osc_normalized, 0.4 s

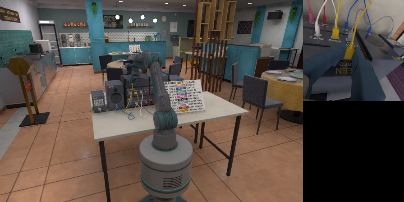R 685 148 1058, 20 29 -94, -14 96 26, 18. Base. Camera -956 281 1511, 92 -18 -36, -19 -98 -1

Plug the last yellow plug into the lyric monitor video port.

[-0.006, 0.000, 0.002, 0.000, 0.004, -0.008, 0.27, 0.000, 0.000, 0.000]
